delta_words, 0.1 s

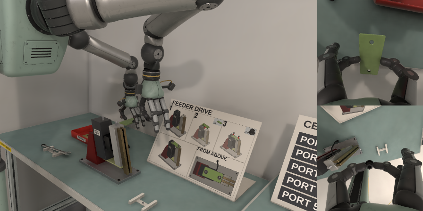R -14 333 955, 0 100 0, 58 0 -81, 14, tips 0 -18 129, 23 79 145, 0 14 131, -23 78 145. L -125 521 1457, 1 100 0, -80 1 60, 42, tips 0 31 129, 23 -78 145, 0 -29 131, -23 -78 145. Base. Camera 598, 2 28 96, 100 -6 0

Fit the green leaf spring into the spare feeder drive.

R right 0 close 14t500507497i500501500m500490494r500500500 L left 1 up 12 near 10 cw 3 close 15t500492497i500500500m500511496r500500500
